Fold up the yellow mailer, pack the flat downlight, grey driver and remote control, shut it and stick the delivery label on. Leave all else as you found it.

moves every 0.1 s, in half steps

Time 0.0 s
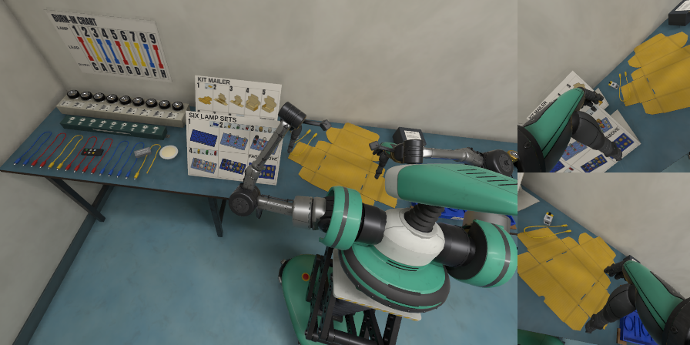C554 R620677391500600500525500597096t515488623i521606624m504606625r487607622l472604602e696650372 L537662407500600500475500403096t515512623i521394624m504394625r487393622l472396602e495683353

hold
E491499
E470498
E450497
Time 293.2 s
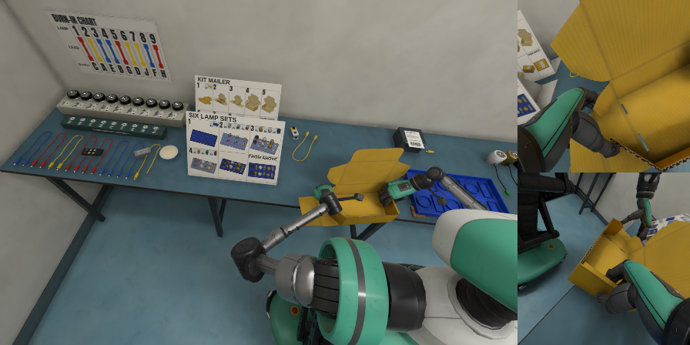C554 R652728377500600501401500489004t517539623i522557625m505558624r487558621l472557609e698665305 L583726375526596501508498400086t514503624i520401626m504402626r488401621l472401605e501682303

Lt500502500i501503501m500503500r500506500
Lt500504500i501501500r500504500l500503502
L499504504t501501501i500508499m500507499r500504500l500503502
Lt502497502r500509500l500508503
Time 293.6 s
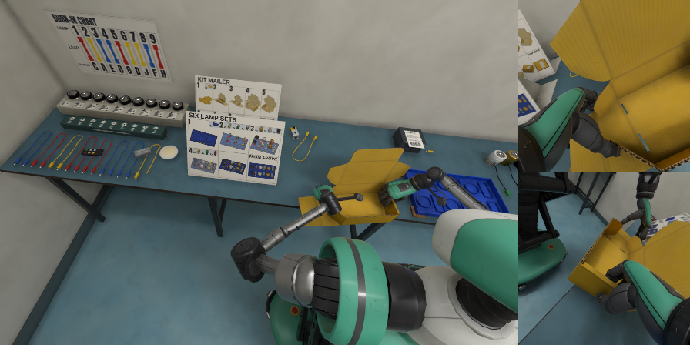C554 R652728377500600501401500489004t517539623i522557625m505558624r487558621l472557609e698665305 L583726375526596501508498400084t514507624i521407626m504408625r488408621l472406607e501682302

L500502502t502497502m500505500
Lt501498501m500502500r500506500l500505501
Ll500500499
Lt499500500
Lt500501500
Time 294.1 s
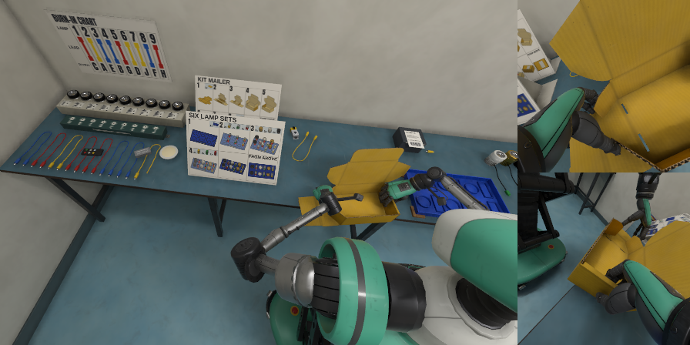C554 R652728377500600501401500489004t517539623i522557625m505558624r487558621l472557609e698665305 L583726375526597501508498400082t514506625i521408625m504411625r488415621l474417611e501682302

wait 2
Li500502500m500499500
hold
L504498500500498502500i500501500
L513496492500496502500i500501500m500501500l500499500
L521494487502496500500t500501500i500499500m500499500r500499500
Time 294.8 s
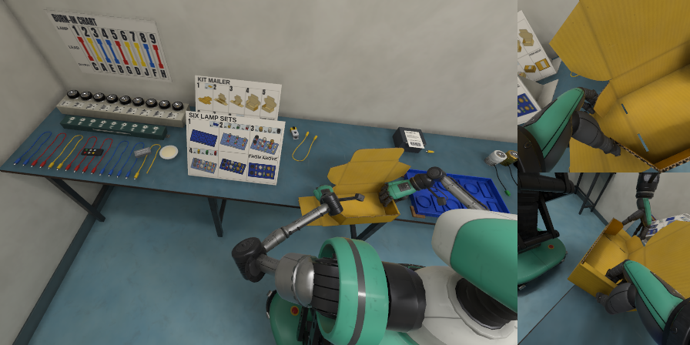C554 R652728377500600501401500489004t517539623i522557625m505558624r487558621l472557609e698665305 L583726375525597501509499400082t514506625i520407625m504411625r488415621l474417611e502682303

L523494487502496500500t500502499i500499500r500498500l500498500e513508504
L523494491502496502500t500503499i501498500m500497500r500497500l500497499
L526494499t501503499i501497500m500497500r500496500l500497499
L531496502t501504499i501496500m500496500r500496500l499496499
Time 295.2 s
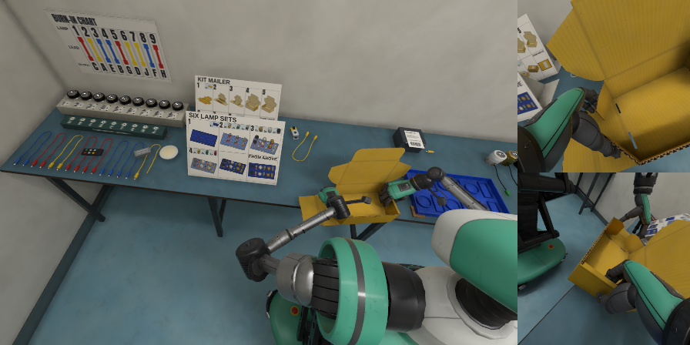C554 R652728377500600501401500489004t517539623i522557625m505558624r487558621l472557609e698665305 L588724372525597503512500401088t513509624i520405625m504408625r488412621l474416611e505684303

L531498504t502504499
L529500504i502498500l499496499
L527500505t503502500
L525500503t504501500i502498500
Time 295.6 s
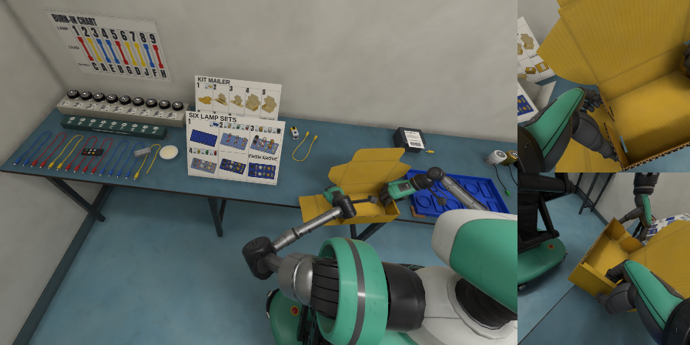C554 R652728377500600501401500489004t517539623i522557625m505558624r487558621l472557609e698665305 L593724373524597503512500401092t511512623i520403625m504406625r488409621l473413610e510686305

L523500503t505502500
L523502503t506502500i502498500
L523502503
L520500501t509501500
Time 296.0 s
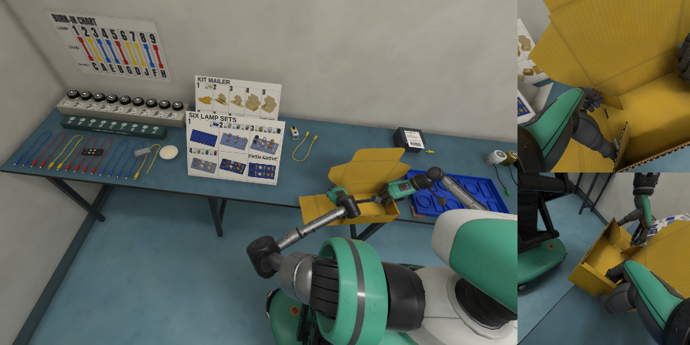C554 R652728377500600501401500489004t517539623i522557625m505558624r487558621l472557609e698665305 L597724373524597503512501401093t511512623i520402625m504406625r488409621l473412610e513687306

Lt509501500i502499500
Lt507502499
Lt504503499
Li501499500
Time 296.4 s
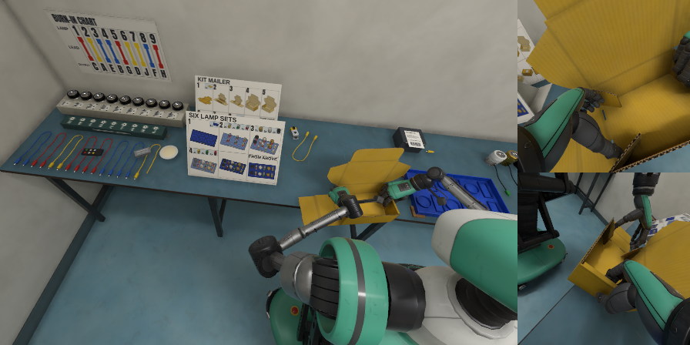C554 R652728377500600501401500489004t517539623i522557625m505558624r487558621l472557609e698665305 L598724373525597503512500401092t518511623i521402625m504406625r488409621l473412610e514688307

Lt501503499
hold
Lt500503499
Lt499503499
Rt501516494i499491497m500497499r500498499l500499500 L494498501i500499499
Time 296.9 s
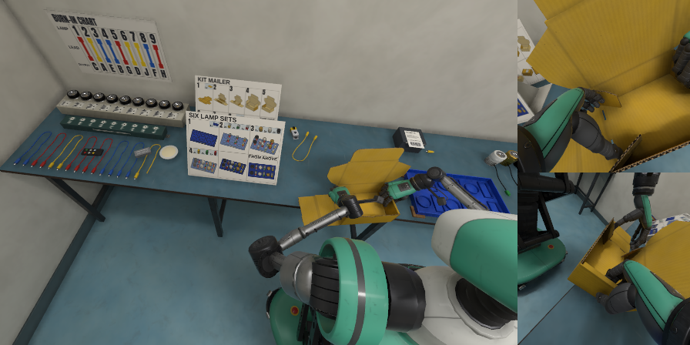C554 R652728377500600501401500489004t517539623i522557625m505558624r487558621l472557609e698665305 L598724373525597504512501401092t517511623i521402625m504406625r488409621l473412610e514688307

R498516498t500502500i500499500m500499500r500499500l500499500 L476492499t498503499
Rt500499500i500501500m500501500r500501500l500501500 L459488497498500498500
R500512500t500499500i500502500m500502500r500502500l500502500 L451486494e452476488
Rt500499499i500502500m500503500r500503500l500503500 L451484494t499500500
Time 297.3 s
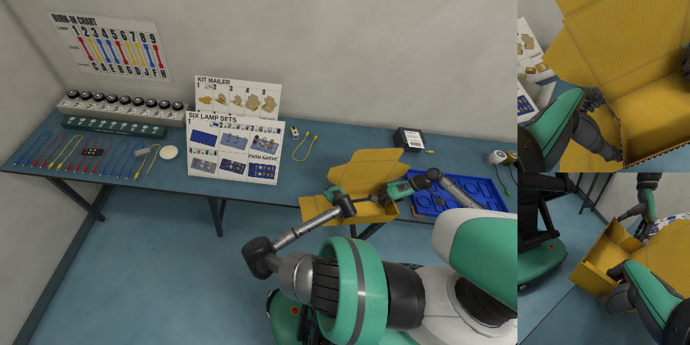C554 R651730377500600500401500490008t517536623i522559625m505559624r487559621l472558610e698666305 L591722372526597503512500401095t515514622i521402624m504405625r488409621l473412610e507685304

R500498500500500500500t500499499i500503500m500503500r500503500l500503500 L451484496t499497501i500498500m500497500r500497500l500495498
R498490498t499490500i500508500m500508501r500509500l501508500 L459484493500506500500t500497502i500496501m500493500r500491500l499491497
R498474496t499484501i499513500m500514501r500511500l500513500 L467476490502516504500t500496502i500498501r500490500l499492497
R496464497t499481501i499517500m500518501r500516500l500518500 L474470487503524506500t500496501r500493500l499492497
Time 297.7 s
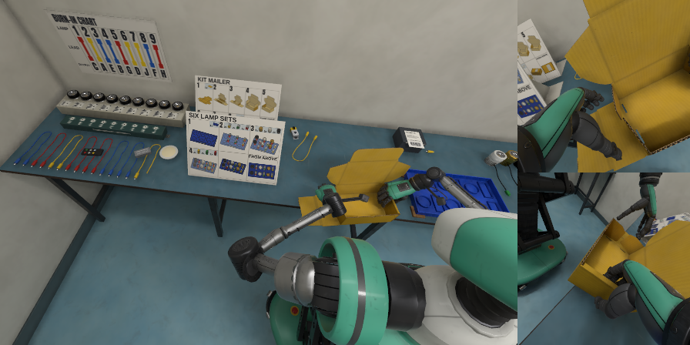C554 R651728376500600500401500490026t516527623i522568625m505569625r487568621l473567610e699665304 L583718371525597502507501400096t515511623i521397625m504400625r488401622l473406607e498679302

R496462497500502500500t499481501i499518500m500518500r501514501l499519500 L478468487503528506500t500497501r500497500l499493497
R498462496t499482500i500518500m500518500r500516501l501516499 L478468485505528505500
R498462496t500482500i500517500m500517500r500519500l501514497 L478466485505528505500
R496460497t500482500i500517500m500517500r500520499l501513495 L478468485503528506500
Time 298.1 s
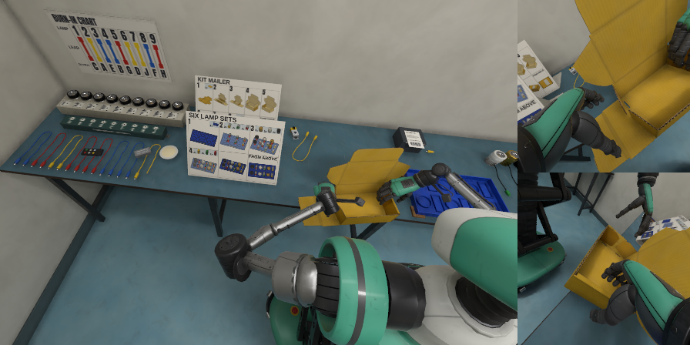C554 R651721376500600500400500490068t515507624i521589625m504590625r488586623l472588609e701663304 L578712368521598501489503401095t515508624i521399625m504399625r488398622l472400604e489670301

R496462497498502500500t500484499m500514500r500518499l500512495 L480468484503528506500
R496464497i500508499l499510495 L480474486504528503500
R496462497 L483488490504530501500
R489468495 L483498492504532501500
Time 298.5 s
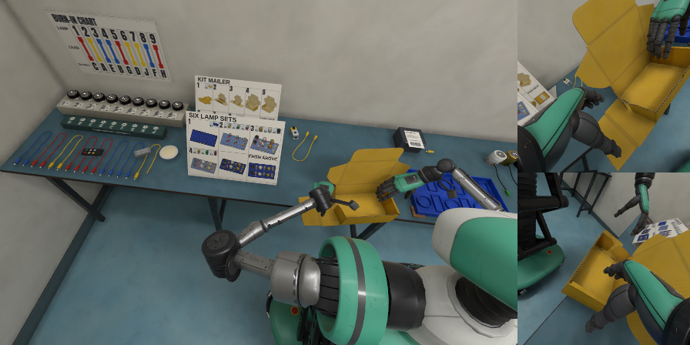C554 R650713375500600499400500491096t515489623i521604625m504606625r487607622l472603603e703661303 L574706365518598500468506405094t515508624i521399625m504399625r488398622l472399604e482661299

R475484495500502502500 L483502494504534501500
R463496497 L485504494506534501500
R459500497499500504500 L485504496506532501500
R459500495 L485504494504532501500
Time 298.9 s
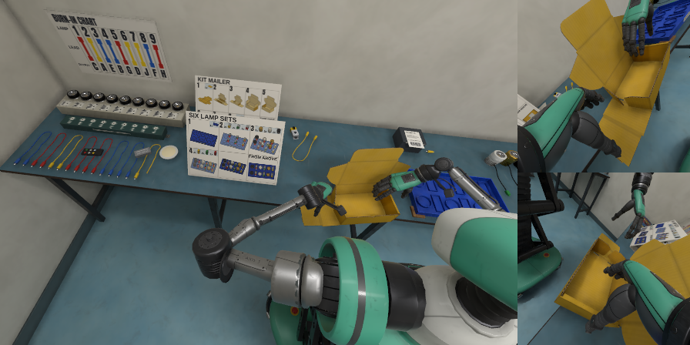C554 R643709374499600499400498492096t515488623i521604625m504606625r487607622l472605602e702661304 L570706363516599500444509418094t515508624i521399625m504399625r488398622l472399604e477653297

R461502495500500504500e493502507 L487504494504532501500
R461500495501500506500 L487504494506534501500
R461498495 L485502496506534499500
R459500495499500504500 L485502494506532499500
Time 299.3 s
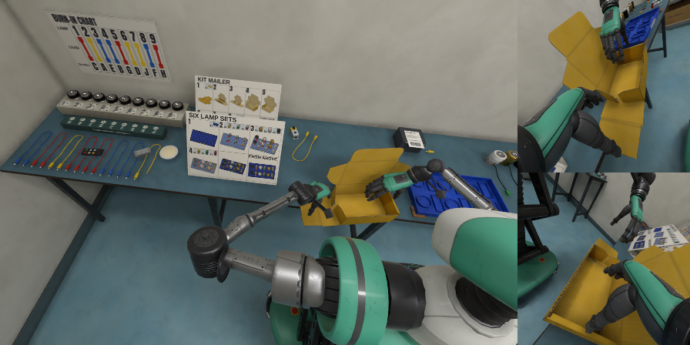C554 R634709373495600499400495492096t515488623i521604625m504606625r487607622l472605602e700662306 L567707362515599500425511435094t515508624i521399625m504399625r488398622l472399604e475647296

R459500497499500504500 L485502494506532501500
R459500497500500504500 L485502496506534501500
R459500495500500504500 L487500496504534501500
R467500494500500504500 L489500495504528501500
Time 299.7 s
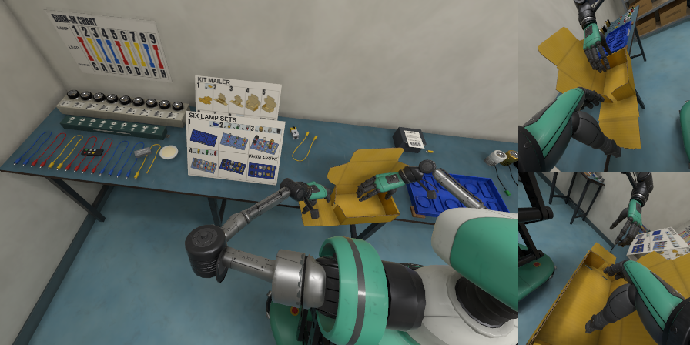C554 R627709372493600499401493492096t515488623i521604625m504606625r487607622l472605602e696664308 L565708361515599500413513452094t515508624i521399625m504399625r488398622l472399604e475646296

hold
hold
L500500498
R500500500
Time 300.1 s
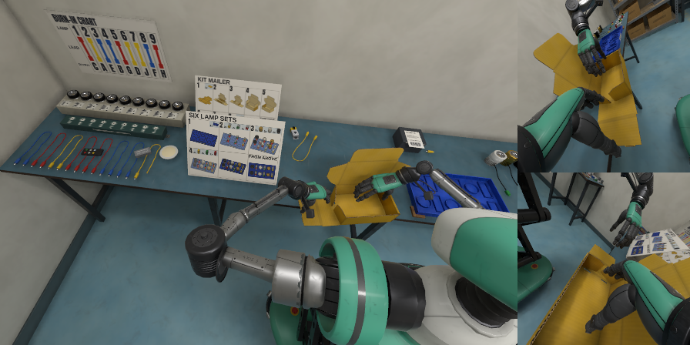C554 R623709372492600499401492492096t515488623i521604625m504606625r487607622l472605602e696665308 L564708361514599500409513461094t515508624i521399625m504399625r488398622l472399604e475646296

R494500501500500502500 L487512494502504498500t500504499i500495499m500495501r500495500l500496498
R486502500500500504500 L460534487503510492500t500510496i500490496m500489498r500489497l500491494
R478502499499500506500 L435552482506514487500t500515493i500486492m500485493r500485493l500487491
R473502497499500506500 L425556483508516487500t500516491i500485491m500485490r500484490l499485488
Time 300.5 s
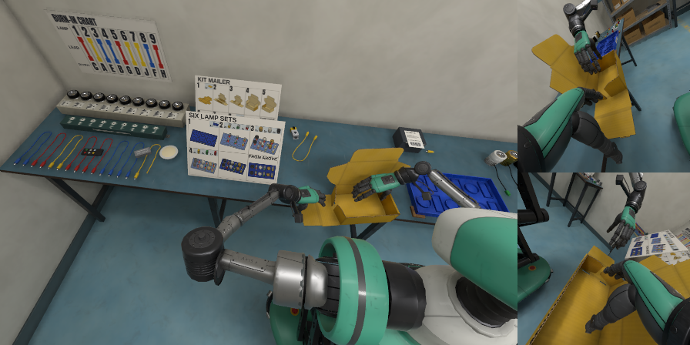C554 R621710372489599499401489492096t515488623i521604625m504606625r487607622l472605602e695666308 L556714358520598502408519467096t515518620i521389621m504388622r487388618l473392600e473641293

R473502497501500506500 L425556483508516487500t500516490i500485489m500487490r500485489l497484485
R474502499501500506500 L427556483508516487500t501513489i500486489m500488491
R476504499499500506500 L429556483508518487500t500508492m500491493r500492493l498494493
R473502497499500506500 L431556482508518487500
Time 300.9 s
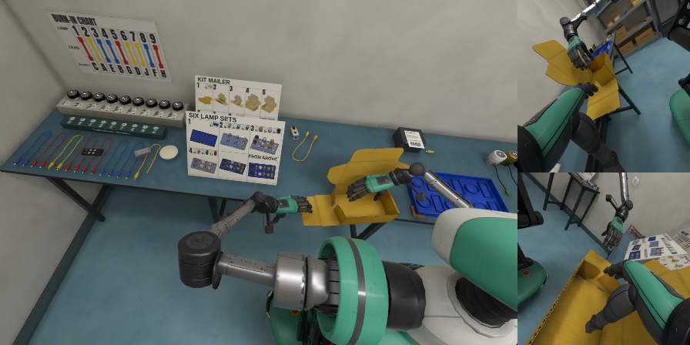C554 R615711372485599498402485492096t515488623i521604625m504606625r487607622l472605602e692667309 L541726355529595505407530479096t516535608i521371608m504372610r487372607l470376585e472640290

R473502497501500506500 L443560483506514487500
R476502499501500506500 L467566490504506487500e514556500
R476504501499500506500 L488572498502502486500
R476504501499500506500 L496574502502502486500e534592496
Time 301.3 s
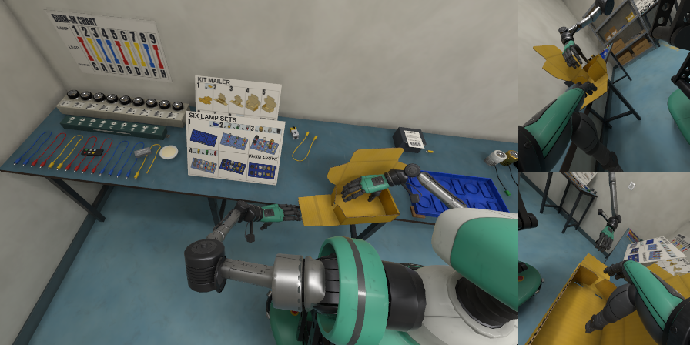C554 R609711371481598498402480492096t515488623i521604625m504606625r487607622l472605602e689669309 L533739353540591506410541486096t515536607i521370607m504370608r487369604l469375583e475652289

R476504499501500506500 L500572502502500488500
R473502497501500506500 L504556500501500490500e535574490
R473502497501500506500e491504505 L508540501501500492500
R476504499499500506500 L510536499501500494500e532548494
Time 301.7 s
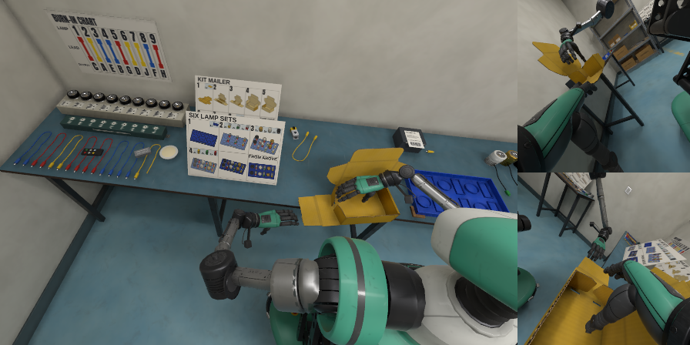C554 R604712371477597498403477492096t515488623i521604625m504606625r487607622l472605602e687671310 L534751353548588507413548487096t515536607i521370607m504370608r487369604l469375583e483668288

R480500501501500506500 L508526501
R490502497 L504516500
L500504502500500500500
hold
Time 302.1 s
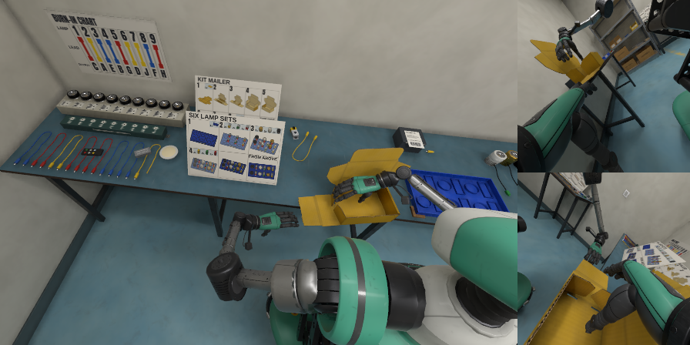C554 R601712371474597498404474492096t515488623i521604625m504606625r487607622l472605602e686671310 L535755353549587507414550487096t515536607i521370607m504370608r487369604l469375583e486673288

hold
R500518500 L500498500
R500536500498500502500
R500546500
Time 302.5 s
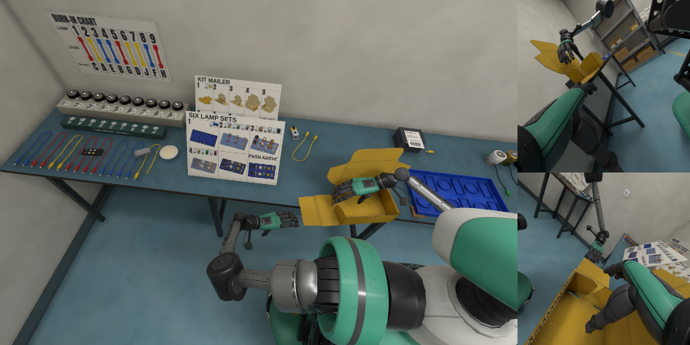C554 R601716371473596498404473492096t515488623i521604625m504606625r487607622l472605602e685672310 L535755353550587507414550487096t515536607i521370607m504370608r487369604l469375583e486672288

R502546502500500504500
R502546502
R504544501500500502500
R510528503
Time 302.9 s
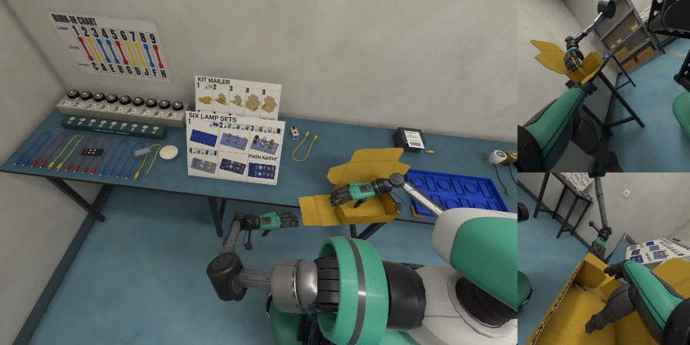C554 R601726371471596498405471492096t515488623i521604625m504606625r487607622l472605602e682676308 L535755353550587507414550487096t515536607i521370607m504370608r487369604l469375583e486672288

R518510502
R524502501
R524502501
R527502503i500502499
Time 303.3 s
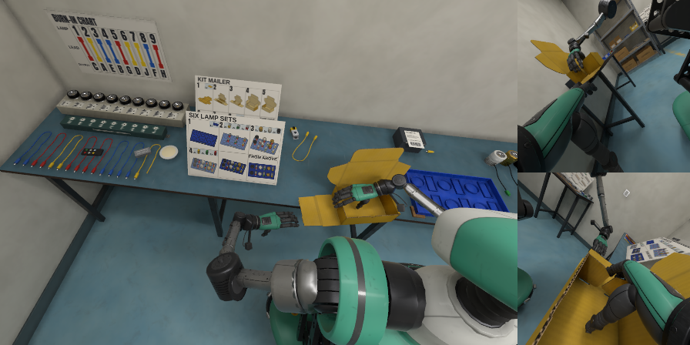C554 R605727372471596498405471492096t515488623i521604625m504606625r487607622l472605602e683676307 L535755353550587507414550487096t515536607i521370607m504370608r487369604l469375583e486672288

R525502503i500503499
R514506502l500499501
R504508500
Ri499500500l500498501
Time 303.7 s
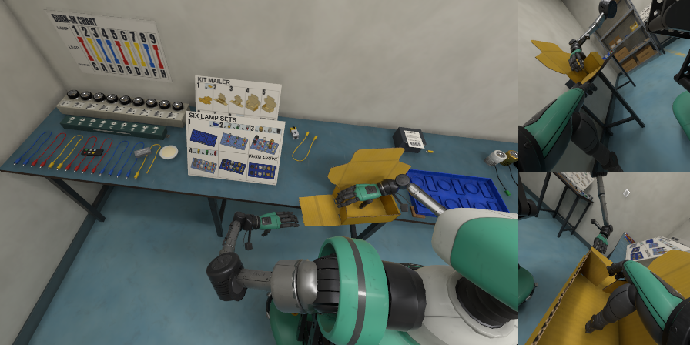C554 R609728372471596498405471492096t515488623i521607624m504606625r487607622l472606601e684676306 L535755353550587507414550487096t515536607i521370607m504370608r487369604l469375583e486672288

Ri500499500
R502504500l499498501
hold
hold
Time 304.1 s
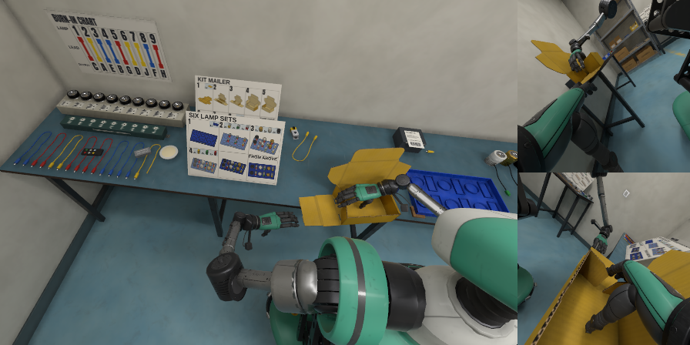C554 R609728372471596498405471492096t515488623i521603625m504606625r487607622l472603603e684676306 L535755353550587507414550487096t515536607i521370607m504370608r487369604l469375583e486672288

R500506498
R500510498i500505498
R500512498l500501499
Ri500506498l499501499
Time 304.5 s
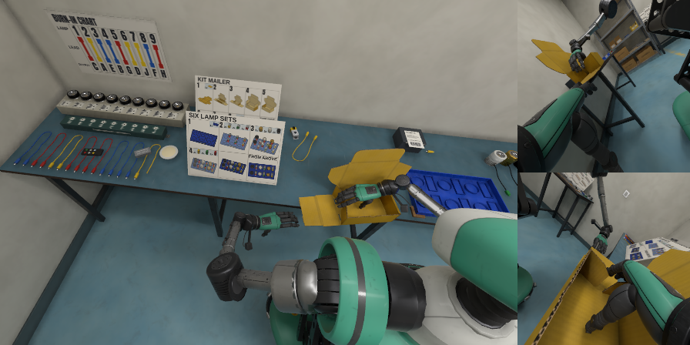C554 R609728372470595499405470491096t515488623i521603625m504606625r487607622l473604603e684676306 L535755353550587507414550487096t515536607i521370607m504370608r487369604l469375583e486672288

R500512498
hold
R502512500i500499500l498501500
R502512500i500498501
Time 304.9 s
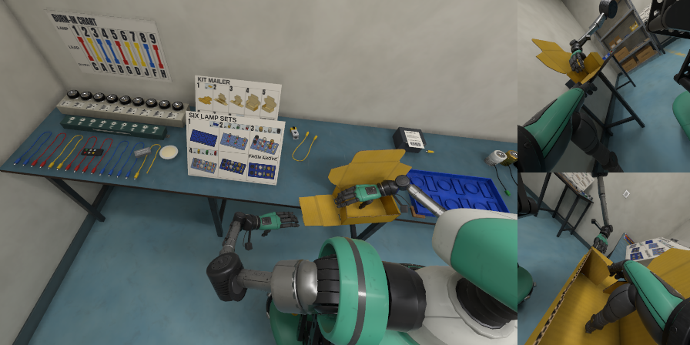C554 R609729372470595499405470491096t515488623i521607624m504606625r487607622l473606601e684676306 L535755353550587507414550487096t515536607i521370607m504370608r487369604l469375583e486672288

R500512500
R498510500l498497502
R500510500i500498501
R500512500l497496502
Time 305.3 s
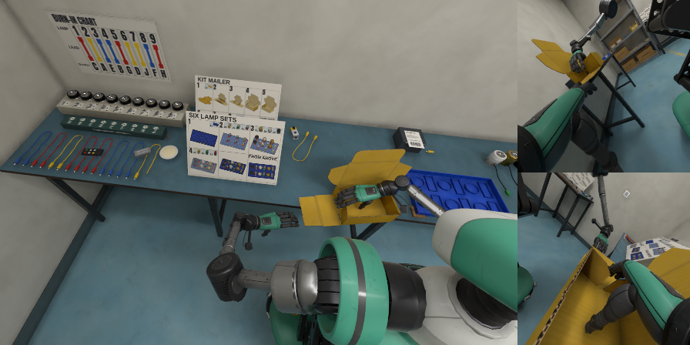C554 R609729372470595499405470491096t515488623i521606624m504606625r487607622l473608600e684677306 L535755353550587507414550487096t515536607i521370607m504370608r487369604l469375583e486672288

Rl497495503
hold
Rl498495503
Ri501500500l499496503
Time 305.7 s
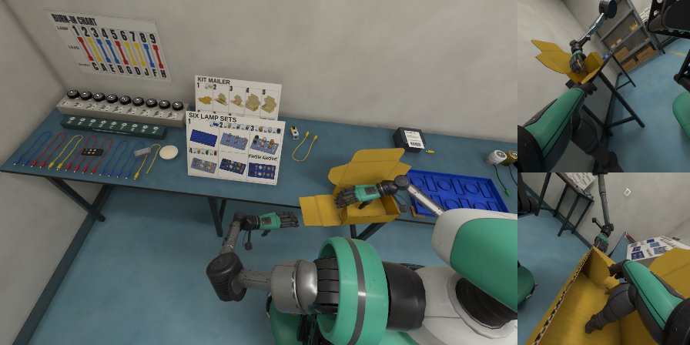C554 R609729372472596499405471491096t515487623i521605625m504606625r487607622l470604602e684676306 L535755353550587507414550487096t515536607i521370607m504370608r487369604l469375583e486672288

R502512498i501501500l500497502
Rl501496502
R502514498l501498501
Ri500501500
